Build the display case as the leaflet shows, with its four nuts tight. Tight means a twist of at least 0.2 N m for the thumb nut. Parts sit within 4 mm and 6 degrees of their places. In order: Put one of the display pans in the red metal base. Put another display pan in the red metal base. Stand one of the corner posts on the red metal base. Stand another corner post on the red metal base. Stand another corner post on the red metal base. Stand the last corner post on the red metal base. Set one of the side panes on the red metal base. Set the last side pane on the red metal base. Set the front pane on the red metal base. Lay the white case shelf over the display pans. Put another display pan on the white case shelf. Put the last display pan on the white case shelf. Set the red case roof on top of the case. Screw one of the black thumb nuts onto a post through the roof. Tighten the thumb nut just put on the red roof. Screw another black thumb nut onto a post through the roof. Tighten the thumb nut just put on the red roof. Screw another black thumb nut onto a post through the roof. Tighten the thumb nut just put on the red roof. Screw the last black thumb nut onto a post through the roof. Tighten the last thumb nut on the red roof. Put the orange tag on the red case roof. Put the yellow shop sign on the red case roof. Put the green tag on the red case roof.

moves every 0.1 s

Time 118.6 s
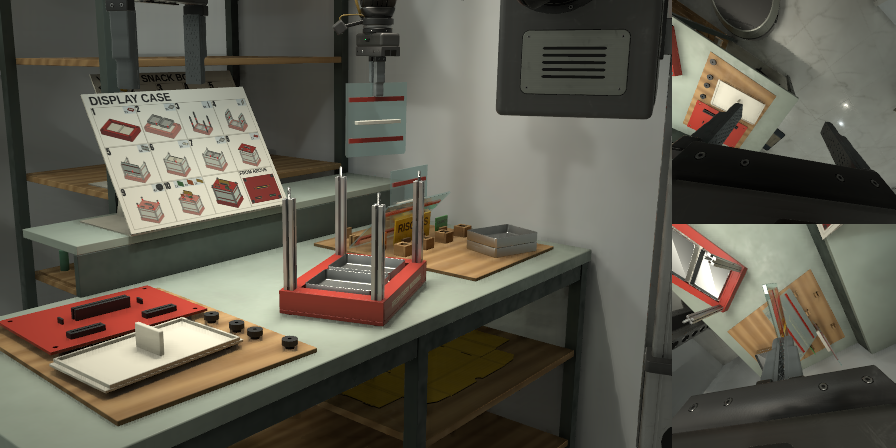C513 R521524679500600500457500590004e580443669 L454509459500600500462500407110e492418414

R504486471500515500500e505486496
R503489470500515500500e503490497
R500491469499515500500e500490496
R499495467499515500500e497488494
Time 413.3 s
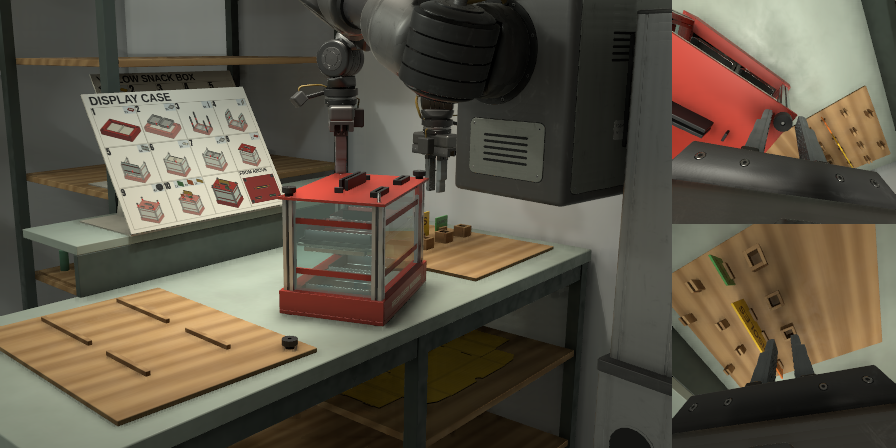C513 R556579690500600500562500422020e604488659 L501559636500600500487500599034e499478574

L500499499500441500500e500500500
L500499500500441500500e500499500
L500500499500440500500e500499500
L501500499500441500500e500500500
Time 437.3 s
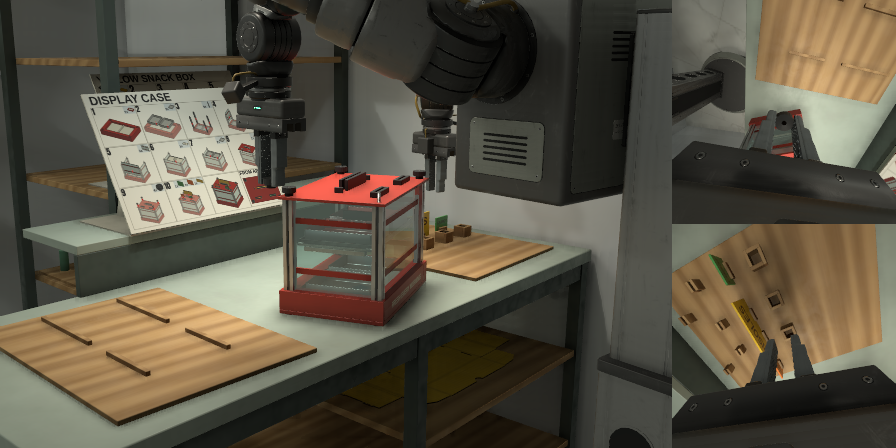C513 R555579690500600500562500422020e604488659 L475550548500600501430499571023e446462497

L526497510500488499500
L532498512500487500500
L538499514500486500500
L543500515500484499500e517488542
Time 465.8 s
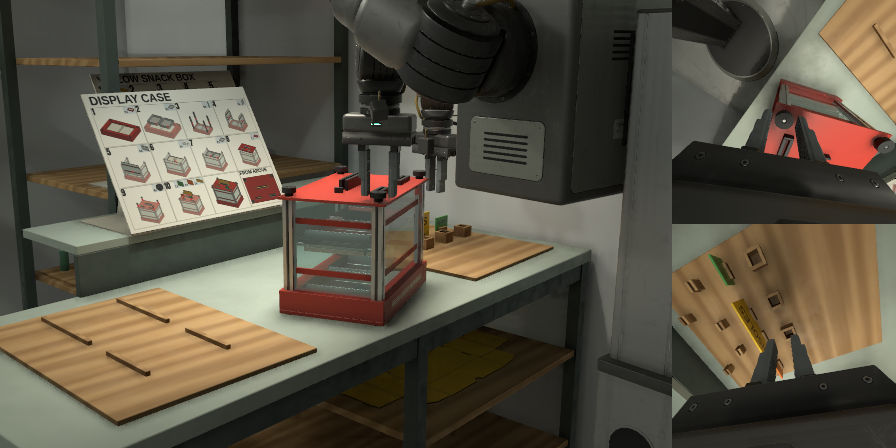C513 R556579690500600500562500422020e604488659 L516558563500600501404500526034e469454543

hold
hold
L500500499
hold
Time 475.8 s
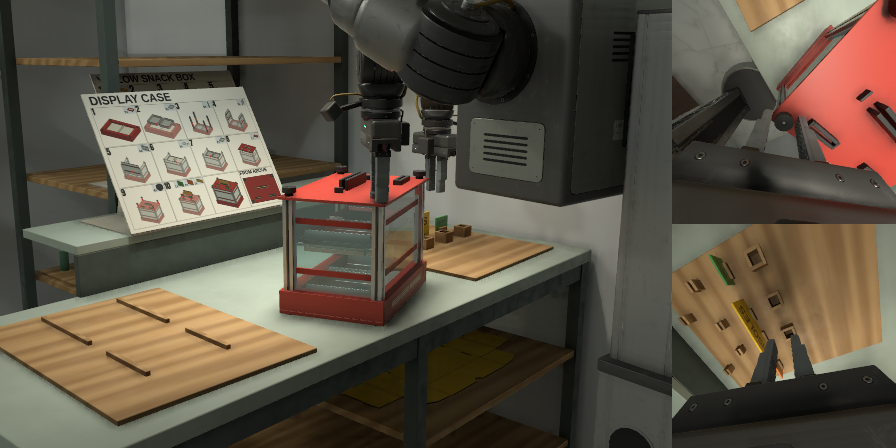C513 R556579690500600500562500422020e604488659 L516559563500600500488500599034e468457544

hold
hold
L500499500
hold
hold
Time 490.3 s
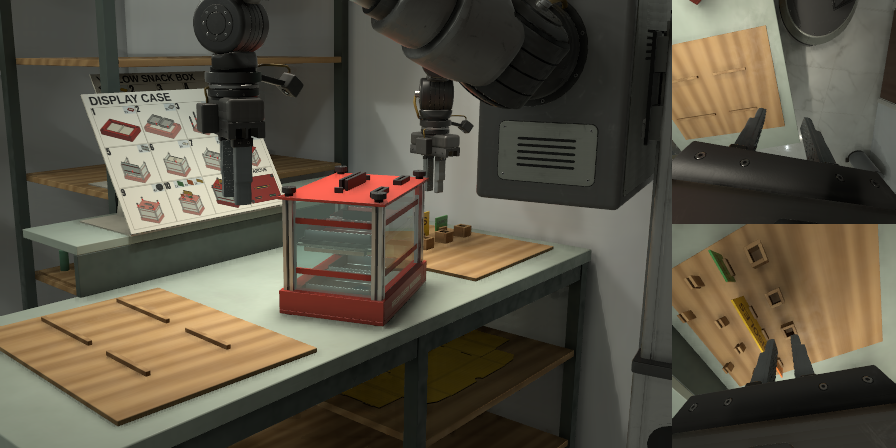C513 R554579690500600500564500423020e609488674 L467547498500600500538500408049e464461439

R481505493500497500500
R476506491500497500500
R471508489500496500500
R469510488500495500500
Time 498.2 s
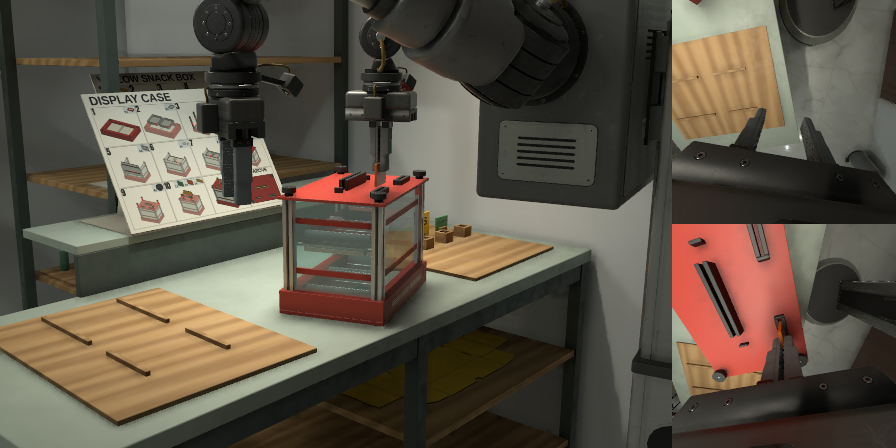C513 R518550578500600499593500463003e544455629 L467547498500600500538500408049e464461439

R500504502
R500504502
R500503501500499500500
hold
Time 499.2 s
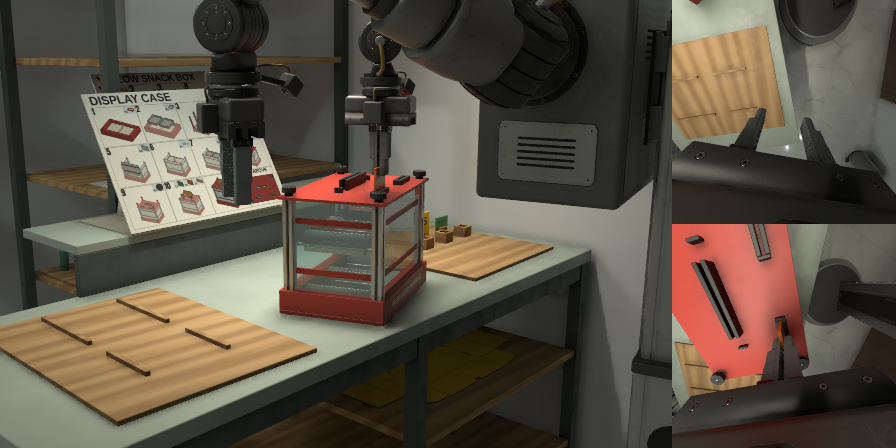C513 R518552578500600499593500464003e544456629 L467547498500600500538500408049e464461439

hold
R500501500
R500502500
R500502500
R500502500
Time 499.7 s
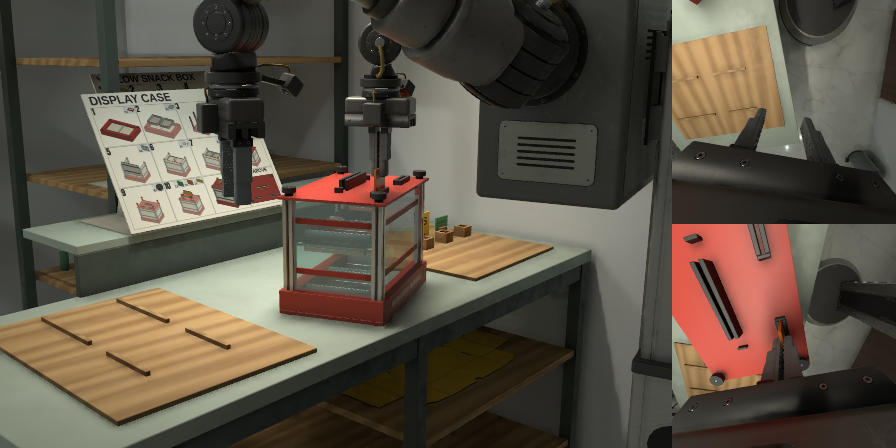C513 R517552578500600499593500464003e543457629 L467547498500600500538500408049e464461439

R500502501
hold
hold
R500500500
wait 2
R500502500
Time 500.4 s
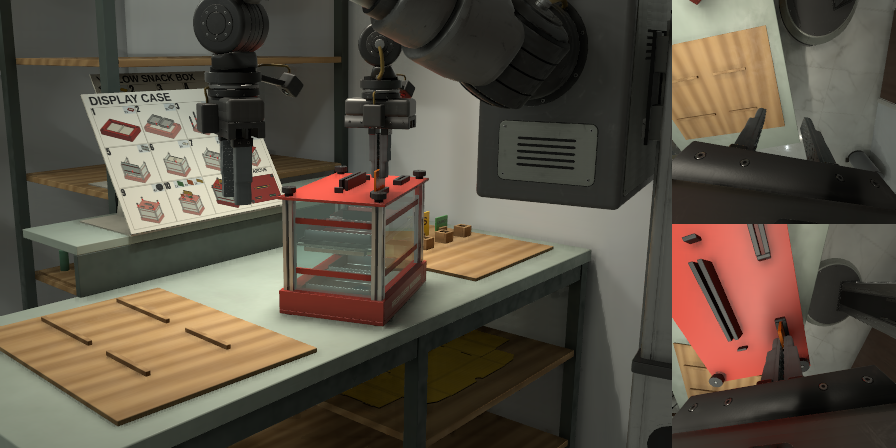C513 R518553579500600499593500464003e543457629 L467547498500600500538500408049e464461439

R500503500
R500504500
R499504499
R499504499e498500496
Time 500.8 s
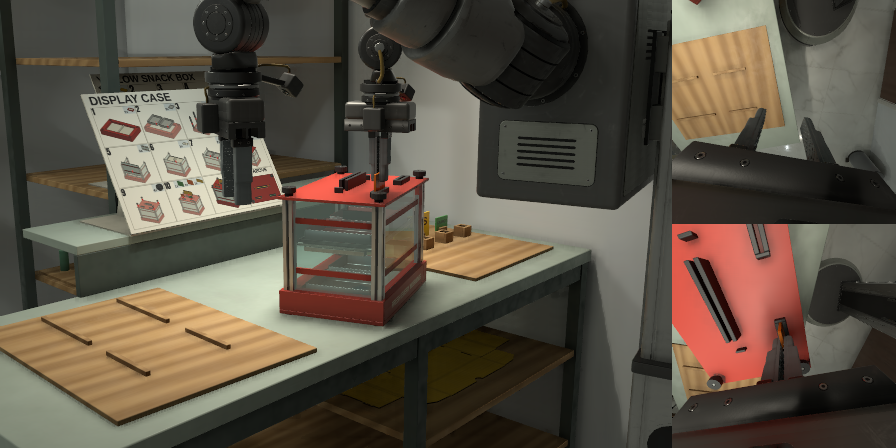C513 R517555578500600500593500464003e542458629 L467547498500600500538500408049e464461439

R500504500
hold
R500503500500501500500
hold
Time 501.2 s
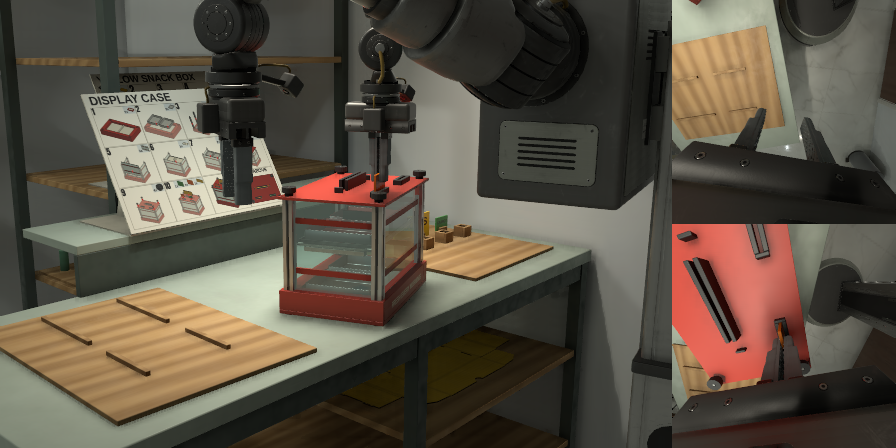C513 R518555578500600500593500464003e542458628 L467547498500600500538500408049e464461439

hold
R499503500500500500500
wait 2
R500502500
R500501500
R500499500
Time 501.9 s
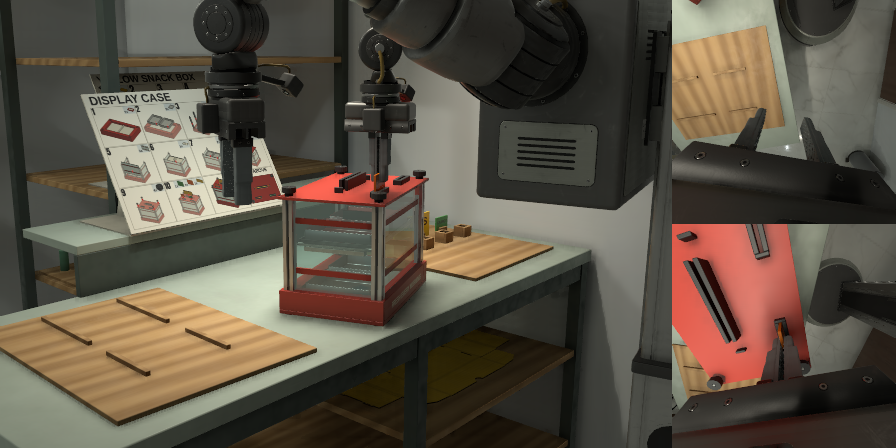C513 R517555578500600500593500464003e542458628 L467547498500600500538500408049e464461439

R500498500
hold
hold
hold
R500501500
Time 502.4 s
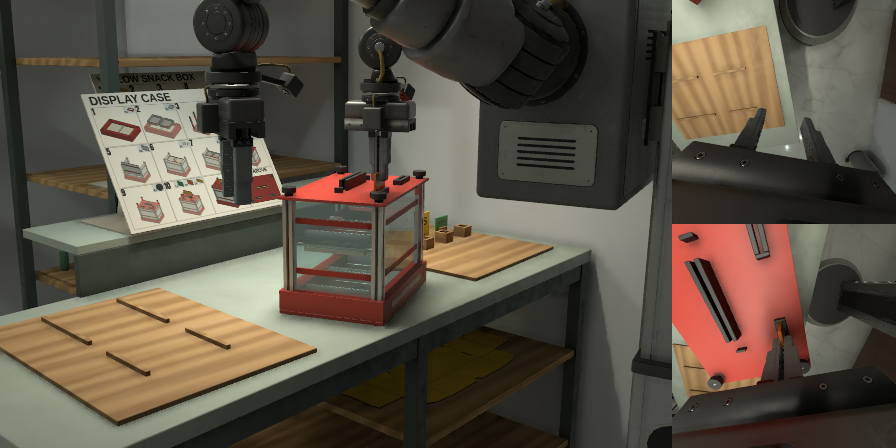C513 R517554578500600500593500464003e542457628 L467547498500600500538500408049e464461439

R500503499
R500505500
R501505500
hold
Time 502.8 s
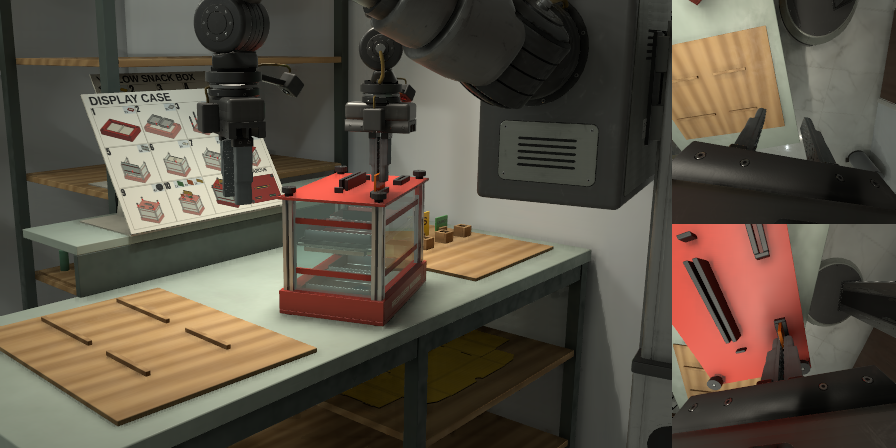C513 R518555578500600500593500464003e542458628 L467547498500600500538500408049e464461439

hold
R500505500
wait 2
R500503500
R500501500500500500517
hold
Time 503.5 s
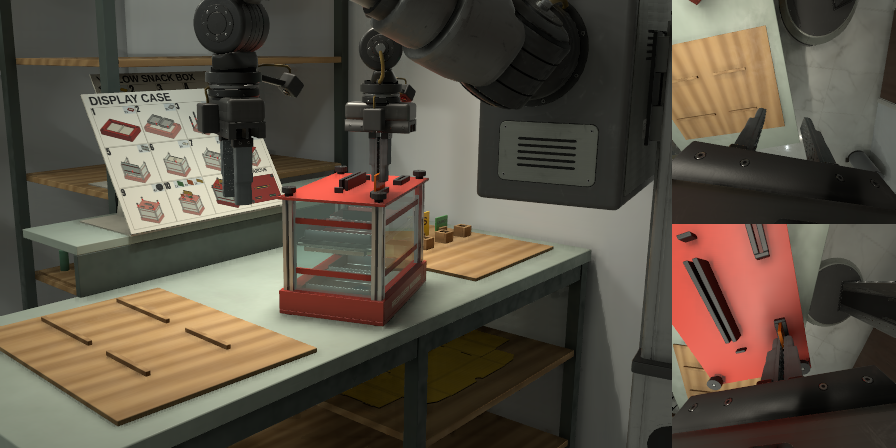C513 R518555578500600500593500464003e542458628 L467547498500600500538500408049e464461439

hold
hold
hold
hold
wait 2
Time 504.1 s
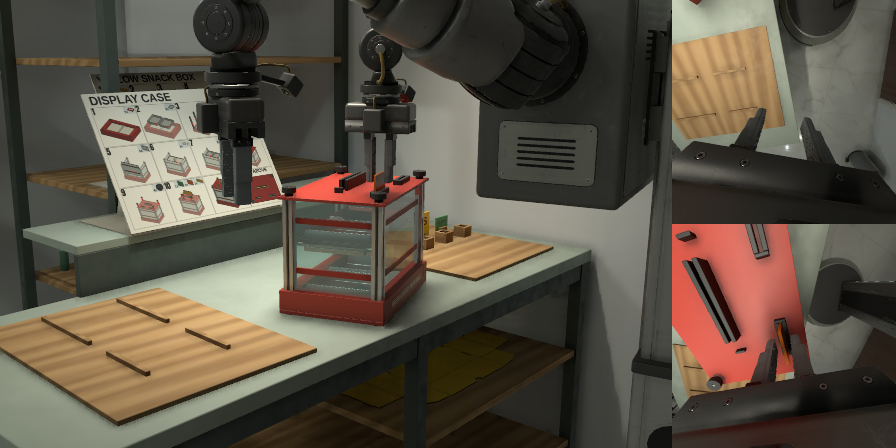C513 R518555578500600500593500464020e542458628 L467547498500600500538500408049e464461439

R500495500
R500489499
R500485499
R501483499
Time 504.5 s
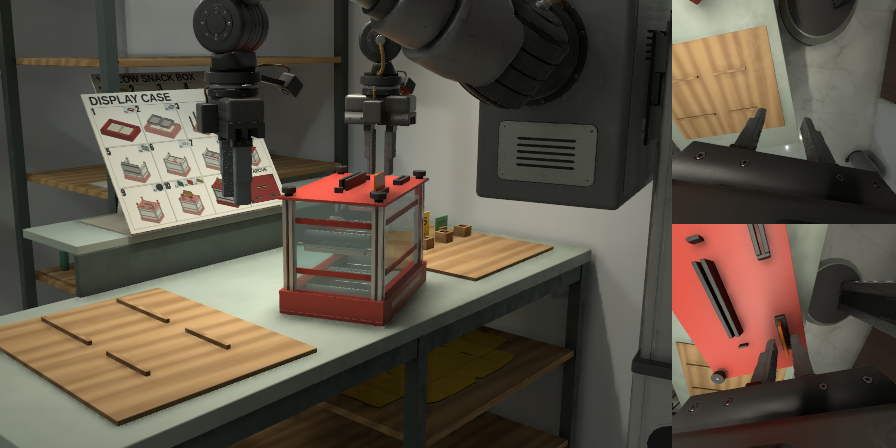C513 R517551578500600500593500464020e544455628 L467547498500600500538500408049e464461439

R501483502
R501485505
R501489510500501500500
R501493516
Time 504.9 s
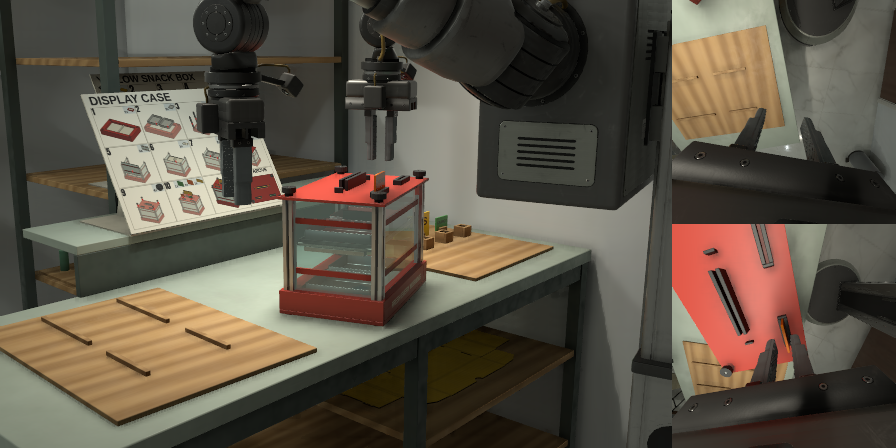C513 R518545581500600500593500463020e547452629 L467547498500600500538500408049e464461439

R502497524500502500500
R503500530e517499520
R505501537500502500500
R507500542500503500504
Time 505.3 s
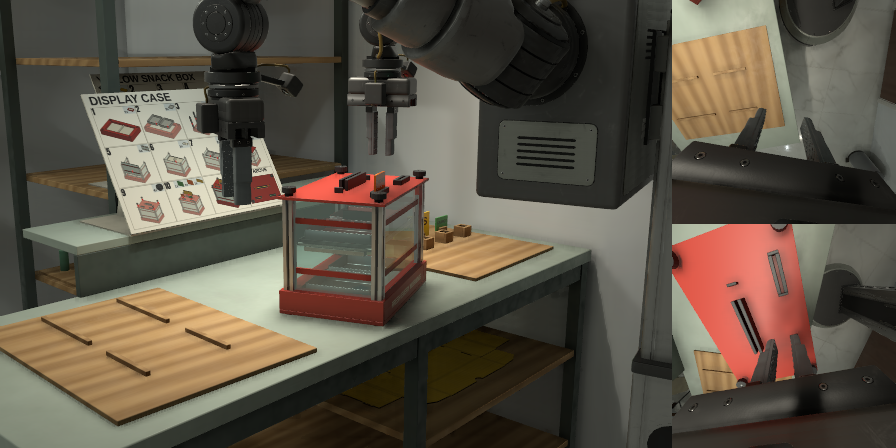C513 R519545593500600500592500461020e554452637 L467547498500600500538500408049e464461439

R508500545500504500500
R508500546500504500500
R507501548500504500500
R506500548500503500500e529504522
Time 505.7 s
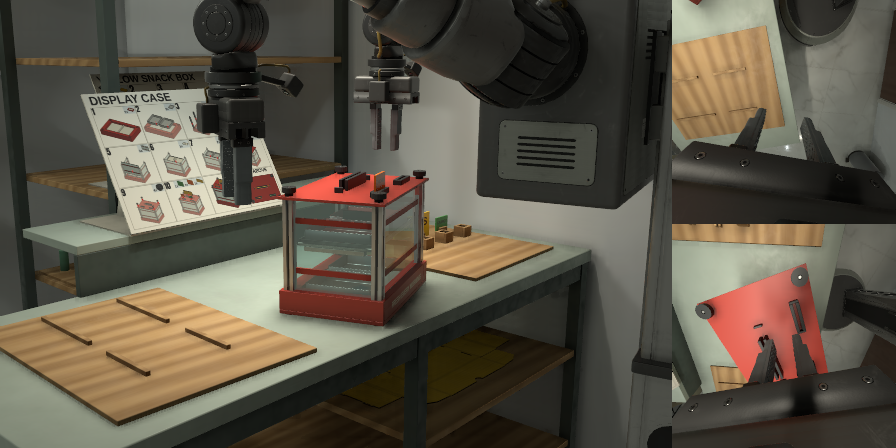C513 R522545612500600499590500456024e565454649 L467547498500600500538500408049e464461439

R506501549501503499500e527504519
R505502549501504500500e525505517
R505502549501504500503
R505500549500504500500
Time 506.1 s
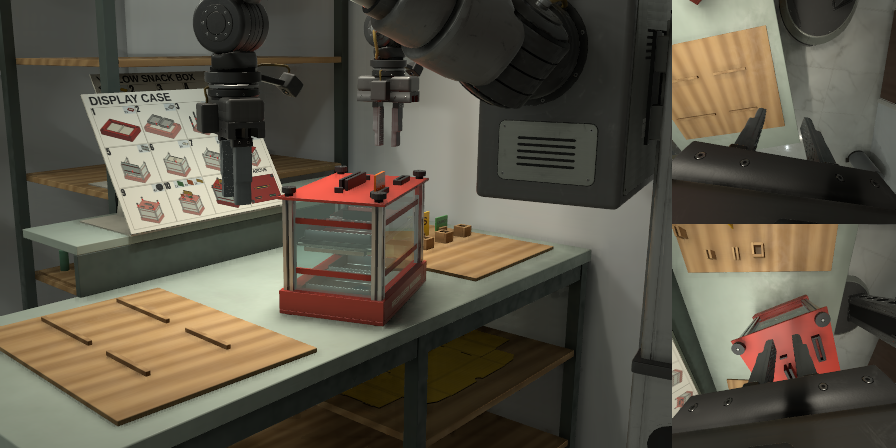C513 R524546631500600500587500452025e576456656 L467547498500600500538500408049e464461439

R506501548500503500500
R507502547501503500496
R508504546501504500500
R509506546501504500500e517507509
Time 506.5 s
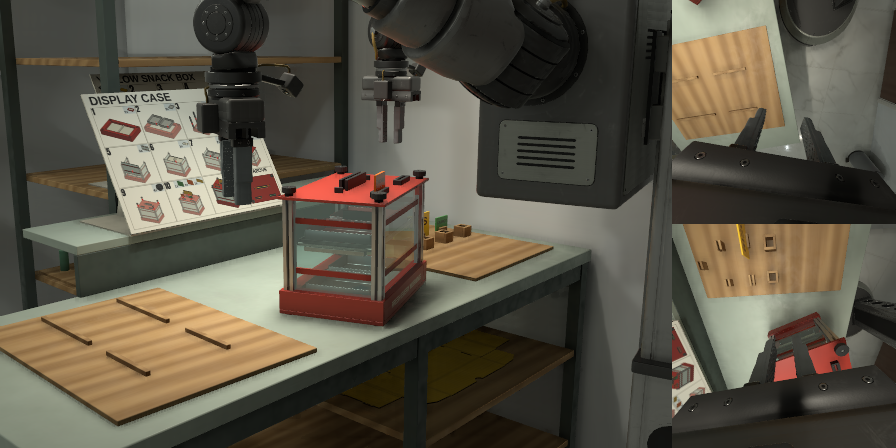C513 R527547650500600499585500447023e584460661 L467547498500600500538500408049e464461439

R510511547500504500500e515508509
R510515547501504500500
R511522543501504500500
R513527539501503500500
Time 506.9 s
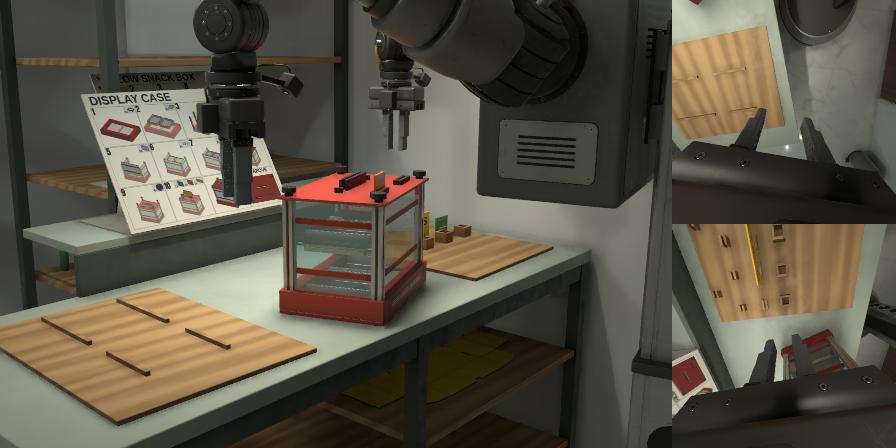C513 R531554667500600500582500443023e589464665 L467547498500600500538500408049e464461439

R514530536500503500504
R514531536500503500500
R515533536501504501500e510528510
R515533536501504501497e509528510
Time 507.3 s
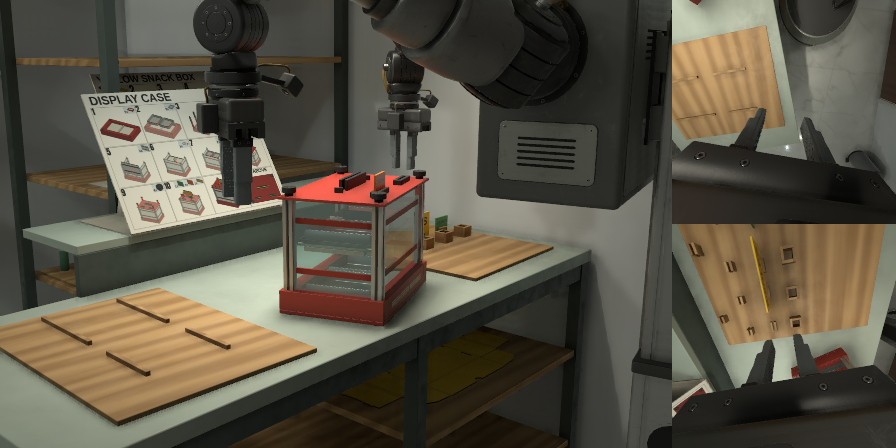C513 R537566682500600500579500439027e593474669 L467547498500600500538500408049e464461439

R514532535501504500500e506530509
R511530535500503500500e500526506
R510529532500503500500e497524504
R507525529e498521503
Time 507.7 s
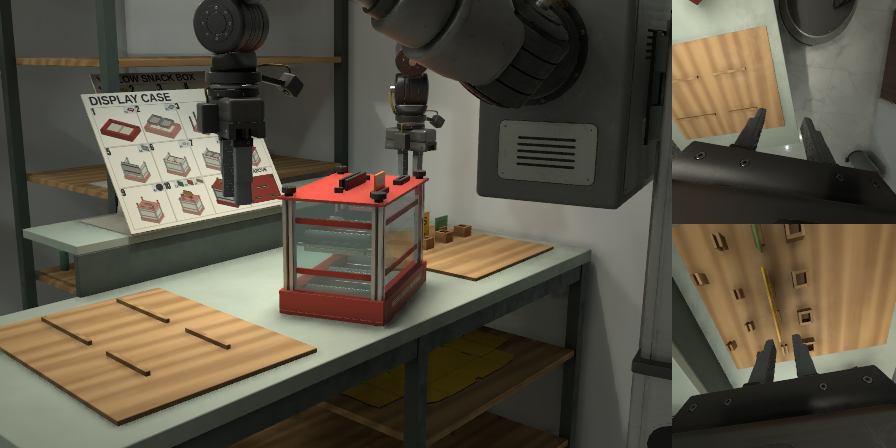C513 R542578695500600499577499436024e593484672 L467547498500600500538500408049e464461439

R505523523501502500500e496521502
R505523519501502500500
R503522512
R502523507
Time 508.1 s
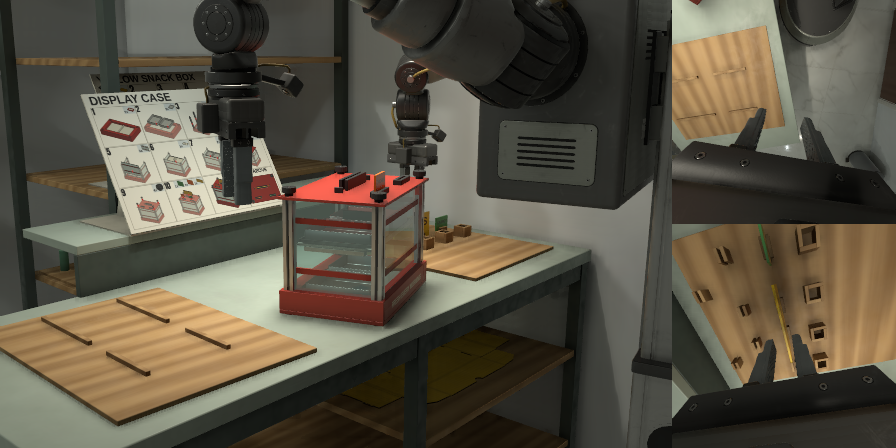C513 R543587702500600499576500435024e591492672 L467547498500600500538500408049e464461439

R501522502e499520501
R501521500
R501518499
R501515500
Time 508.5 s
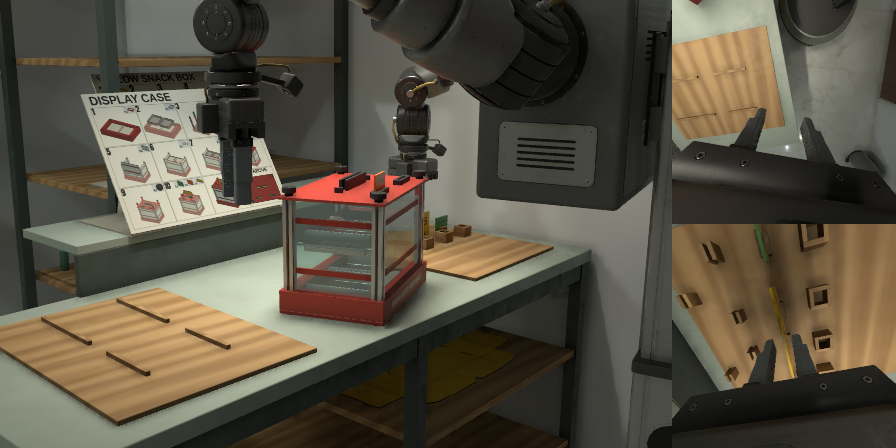C513 R544595702500600500576500434024e590499672 L467547498500600500538500408049e464461439

R500513500
R501513500
R500511500
R500509500
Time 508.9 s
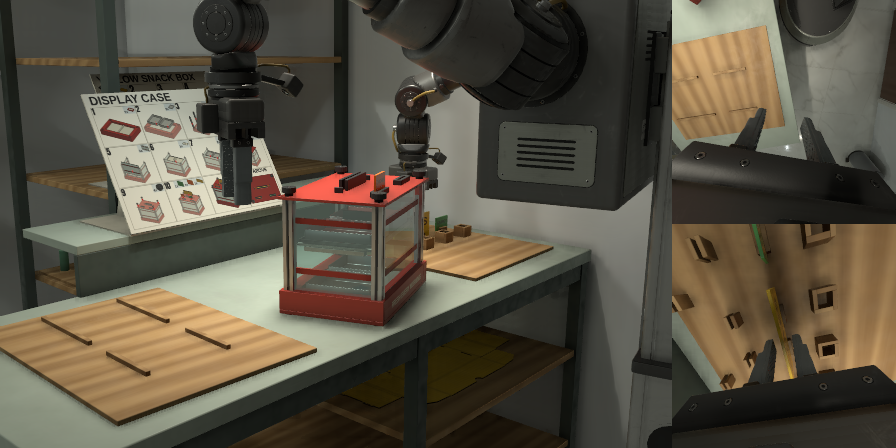C513 R544600702500600500576500434024e590502672 L467547498500600500538500408049e464461439

R500506500
hold
hold
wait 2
R500499500500501500476
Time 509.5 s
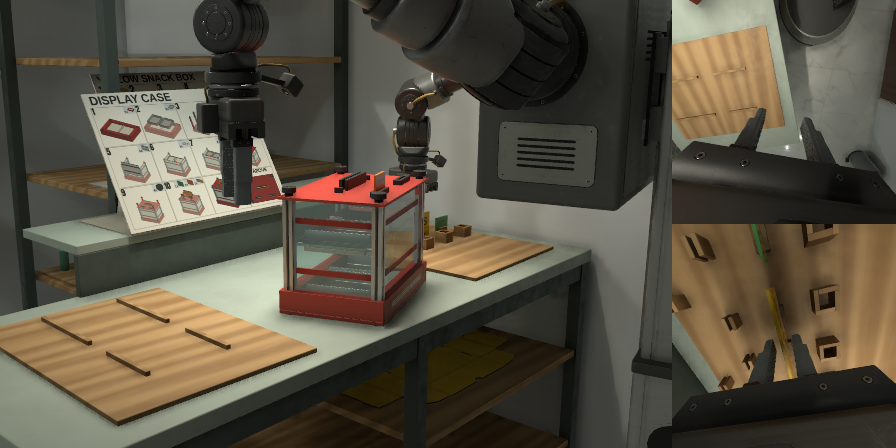C513 R544601702500600500576500435024e589503672 L467547498500600500538500408049e464461439

hold
R500500500500500500500
hold
hold
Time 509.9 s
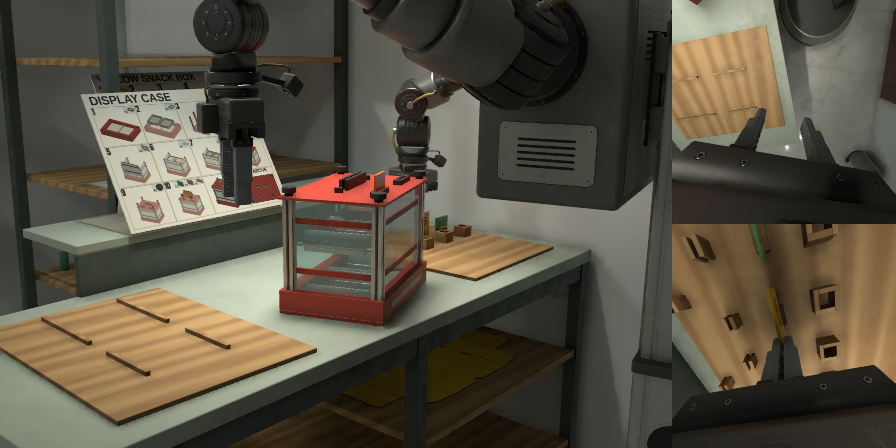C513 R544601702500600500575500434003e589503672 L467547498500600500538500408049e464461439

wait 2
R500494500
R500488499
R499483499
R499482498
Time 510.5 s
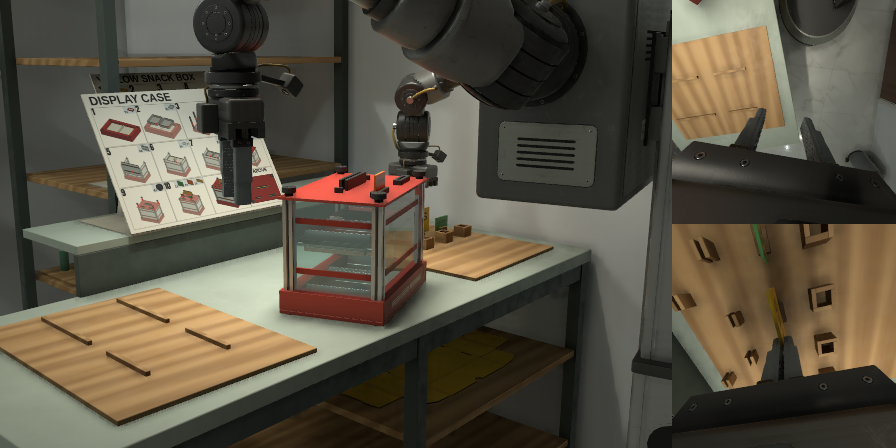C513 R544597702500600500575500434003e590501672 L467547498500600500538500408049e464461439

R498480497
R497477493500499500500
R495471489
R495466486500498500500
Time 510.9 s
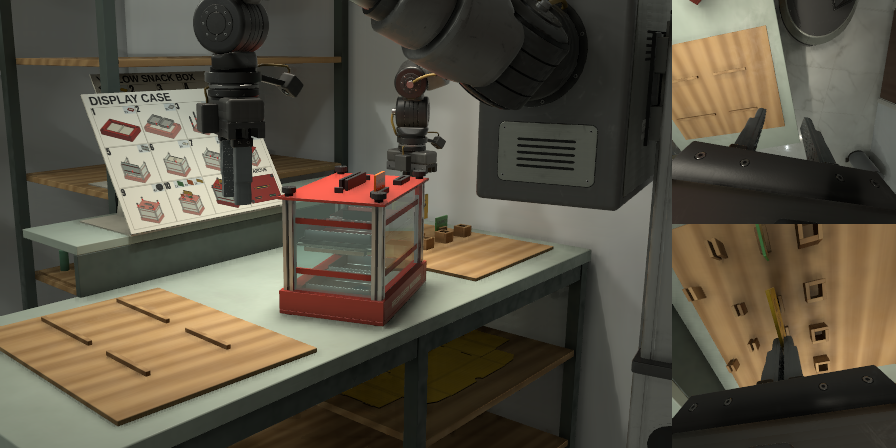C513 R542588700500600500576500435003e592495673 L467547498500600500538500408049e464461439

R494461482500498500500e505475499
R494458480499497500500
R494456479e504470497
R495456479500497499500e503469495
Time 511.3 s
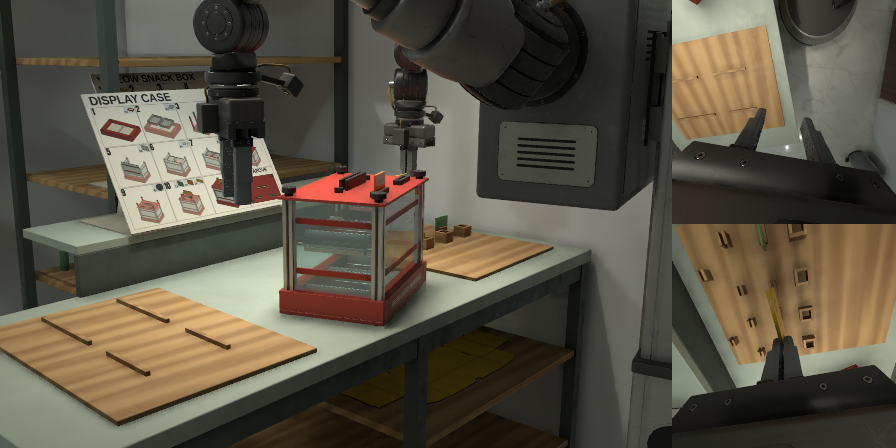C513 R540572692499600500578500437003e595485672 L467547498500600500538500408049e464461439

R495456480500497499500e501466493
R495457480e500467492
R494457480499498500500e499467491
R494459480500497500500e498467489
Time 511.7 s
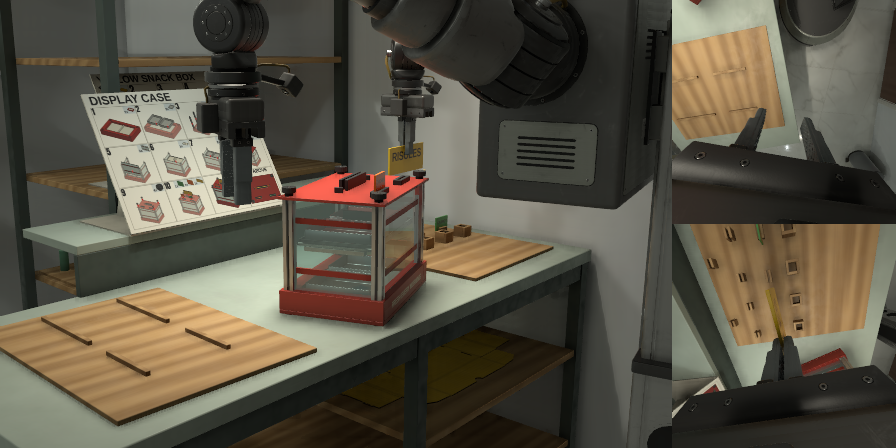C513 R538555684500600500580500440003e595472669 L467547498500600500538500408049e464461439

R493463478500497500500e497471489
R491469476500497500500e495474489
R490477471499497500500e494477489
R489484467499497500500e492482490
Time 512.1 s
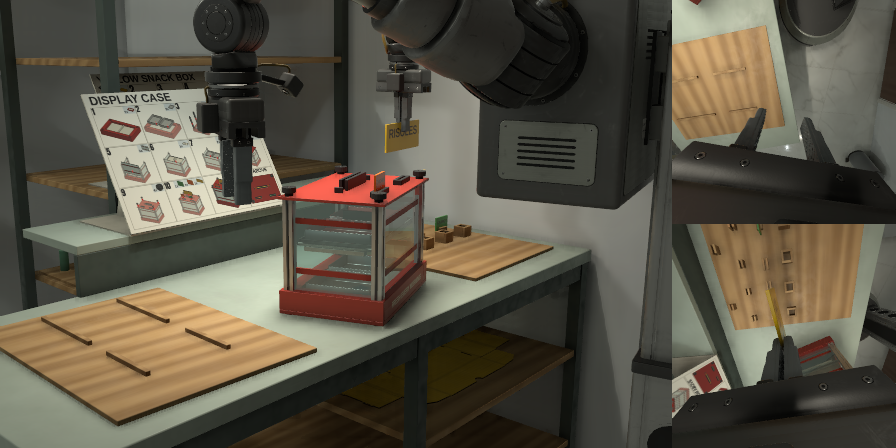C513 R535543675500600500582500443003e594461665 L467547498500600500538500408049e464461439

R487490461500497500500e489488491
R484495457500496500500e485492492
R482497454500496500500
R482498453499496500500
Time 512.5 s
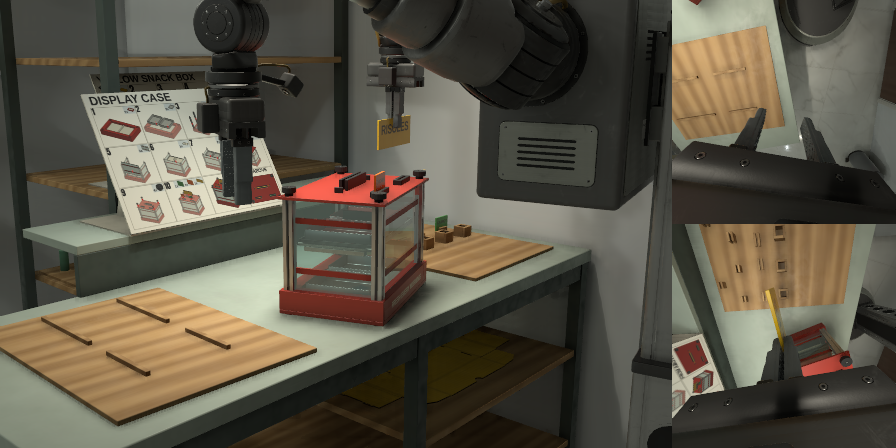C513 R529540659500600501585501447003e589457661 L467547498500600500538500408049e464461439

R482497453499496500500
R483496453499496500500
R483497452500496500500e474491485
R484499452500495500500e473492483
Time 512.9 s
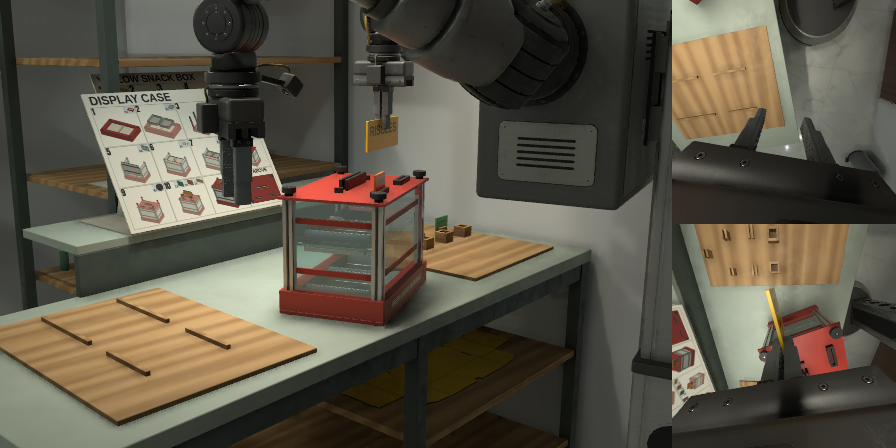C513 R522539640500600500588500452003e579455657 L467547498500600500538500408049e464461439

R483499453499495500500e472493482
R483500454499496500500
R483499455499496500500
R485500457500496500500
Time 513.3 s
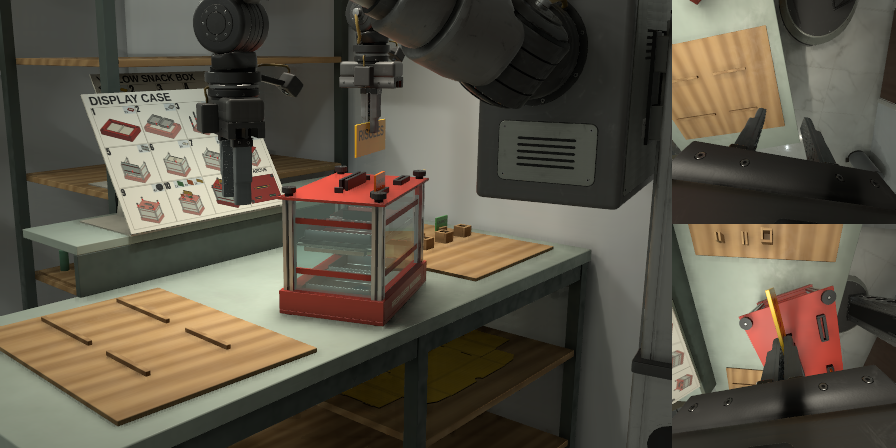C513 R515539621500600500591500458003e568453649 L467547498500600500538500408049e464461439

R486499461500497500500
R487499464500497500500
R488499469499497500500
R491501475e485497484
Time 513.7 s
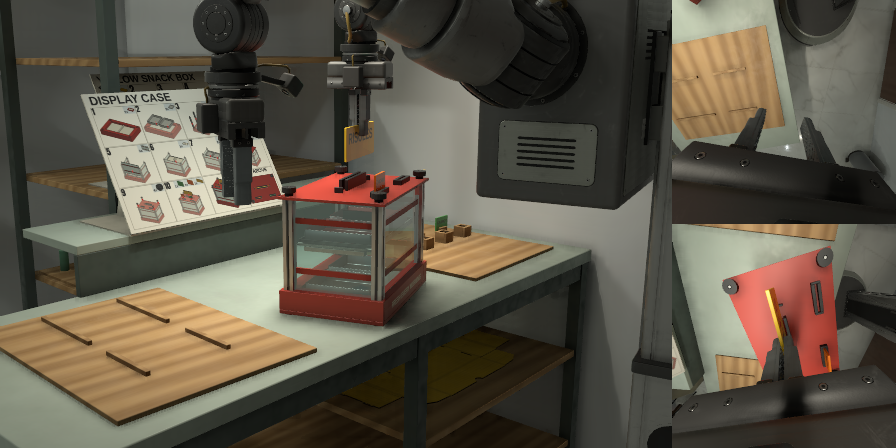C513 R509538607500600500592500461003e558452641 L467547498500600500538500408049e464461439

R494503479500498500500
R496505484
R497508488500499501500
R497511493
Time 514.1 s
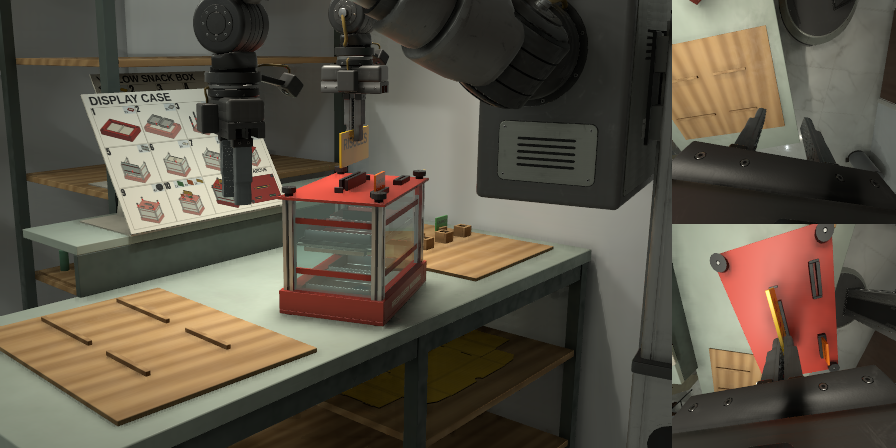C513 R507540600500600500593500463003e554452637 L467547498500600500538500408049e464461439

R499511498
R500509501
hold
hold
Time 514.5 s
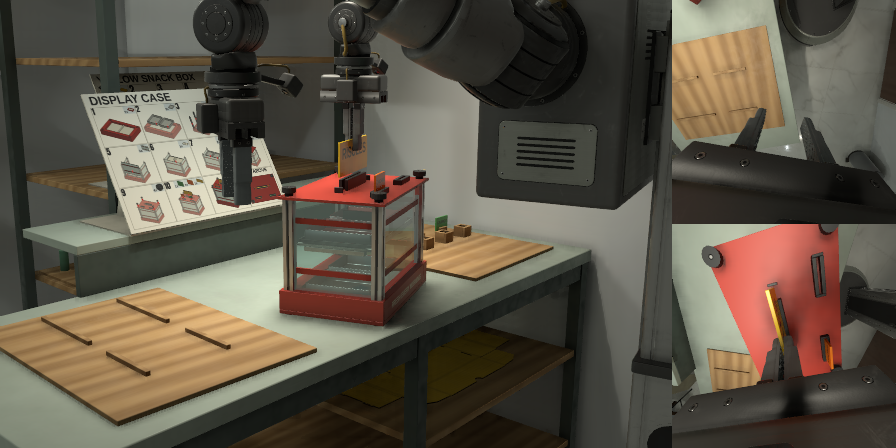C513 R507544600500600500593500463003e552454638 L467547498500600500538500408049e464461439

R500500500
hold
hold
hold
R500501500500499500500
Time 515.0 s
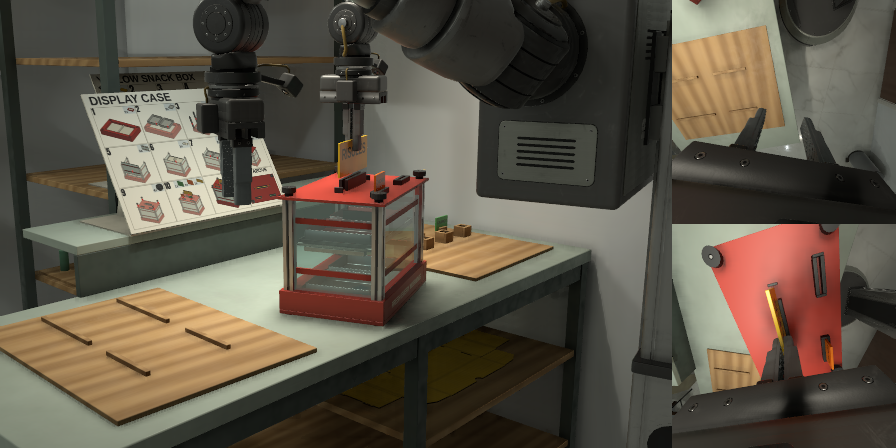C513 R507544600500600500593500463003e552455638 L467547498500600500538500408049e464461439

R500502500
R499503500
R499503501
hold
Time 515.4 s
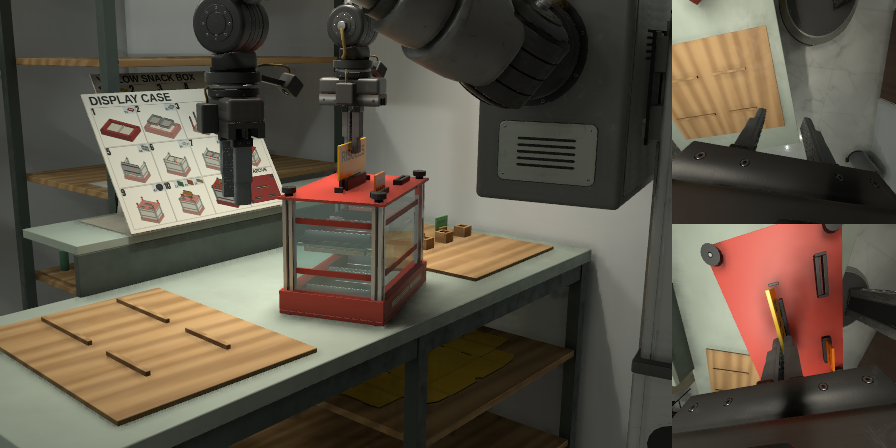C513 R506545600500600500593500464003e552455638 L467547498500600500538500408049e464461439

hold
hold
R501499500
R502499500
hold
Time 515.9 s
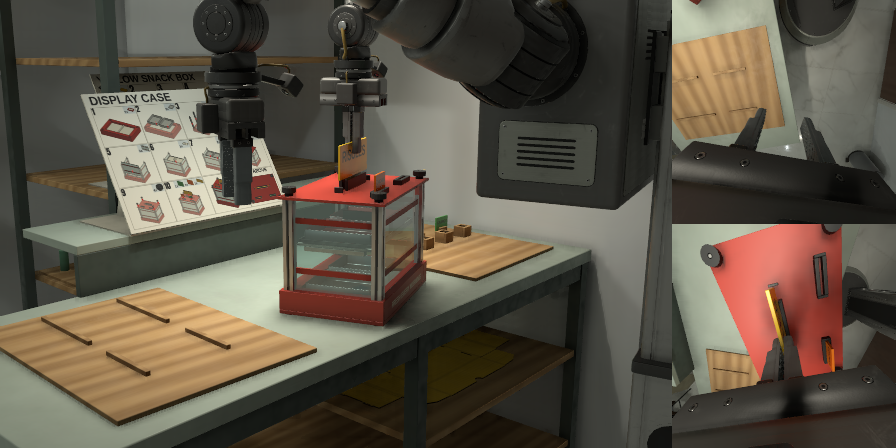C513 R507545600500600500593500464003e552455638 L467547498500600500538500408049e464461439

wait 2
R500500500
R500501501
R500502501
R500502500
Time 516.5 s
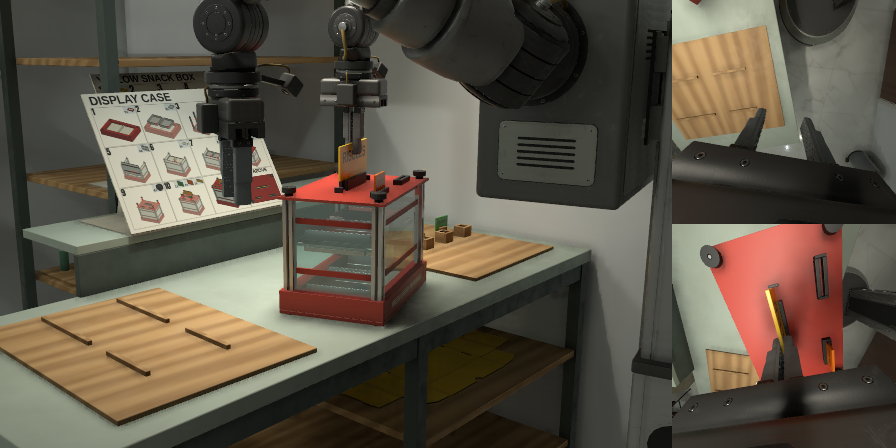C513 R507546600500600500593500464003e552456638 L467547498500600500538500408049e464461439

R500502500
R500502500
hold
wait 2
R500501499
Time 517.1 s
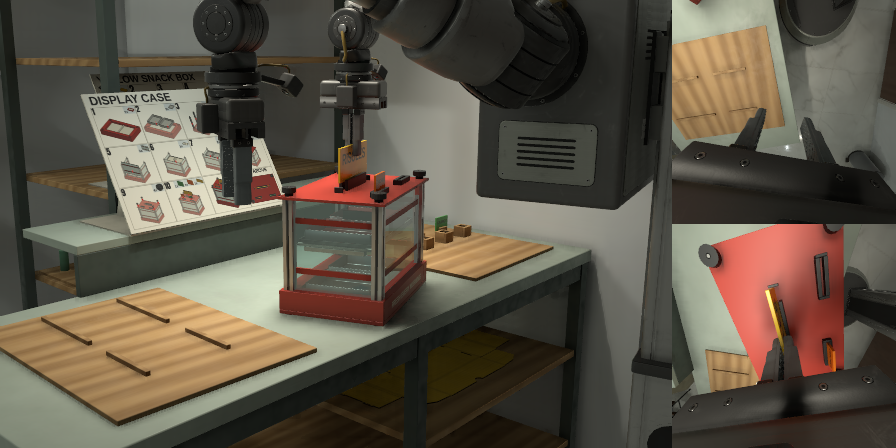C513 R507547600500600500593500464003e551456638 L467547498500600500538500408049e464461439

R500503499
R500503499
hold
hold
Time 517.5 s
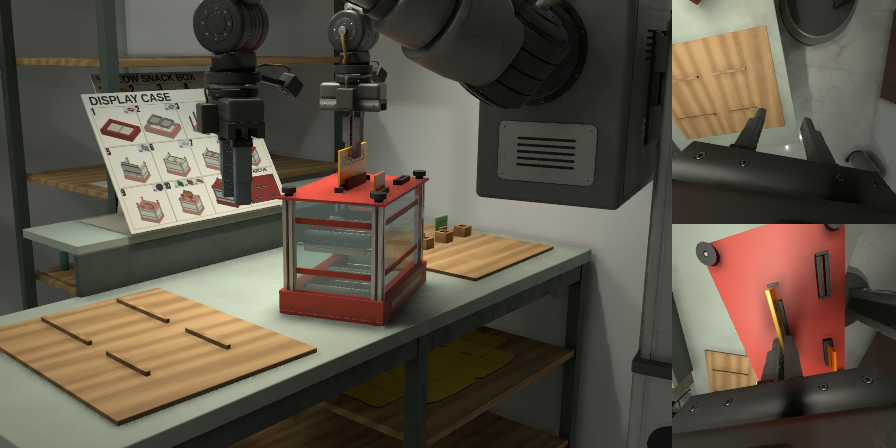C513 R507547600500600500593500464003e551457638 L467547498500600500538500408049e464461439

hold
R501501500
hold
R501502501
hold
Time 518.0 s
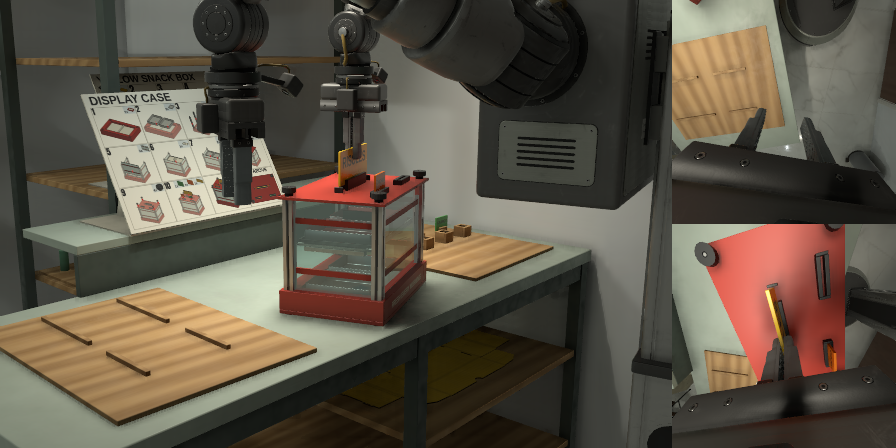C513 R507548600500600500593500464003e551457638 L467547498500600500538500408049e464461439

R501502500
R501502500
R501502499
R501502499
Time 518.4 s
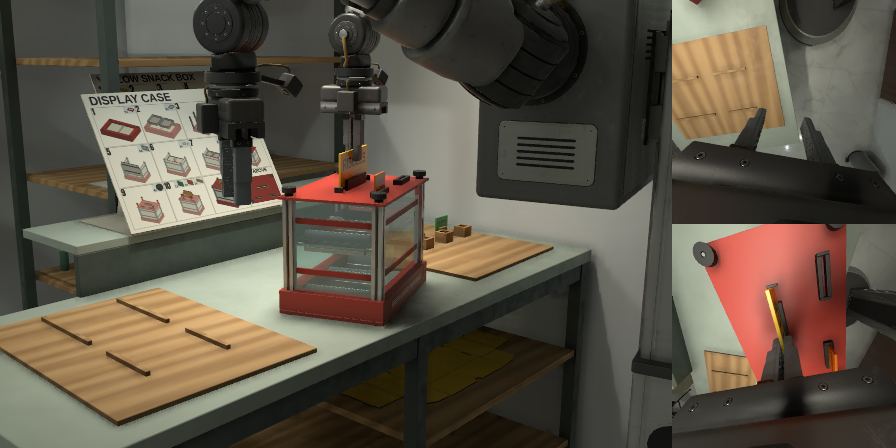C513 R507549600499600500593501464003e551458639 L467547498500600500538500408049e464461439

hold
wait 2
R501501500
R501503500
R501504500
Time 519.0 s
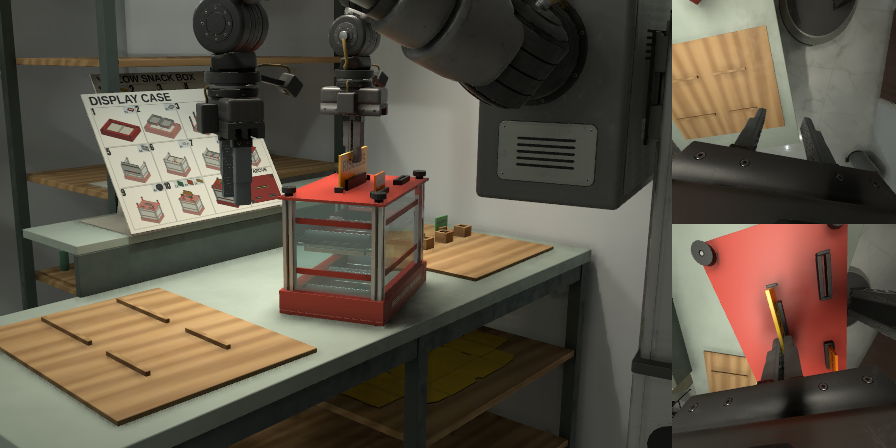C513 R507550600499600500593501464003e550458639 L467547498500600500538500408049e464461439

R501503500
R501503500
R501504500
hold
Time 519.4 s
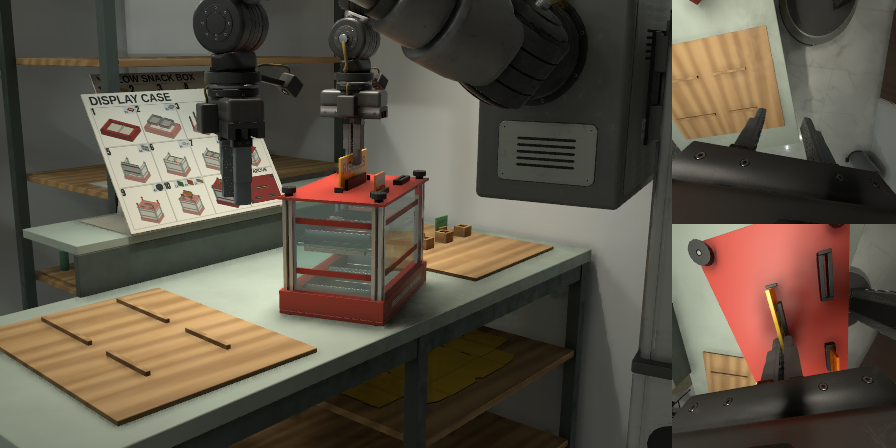C513 R507551600499600500593501464003e550459639 L467547498500600500538500408049e464461439

hold
hold
R501502500
R501501500500499499519
hold
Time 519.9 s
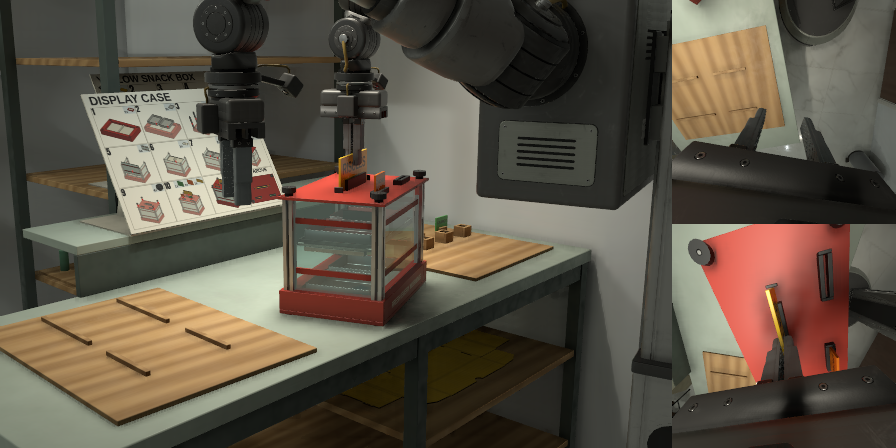C513 R507551600499600500593501464003e550459639 L467547498500600500538500408049e464461439

hold
R500500500
hold
hold
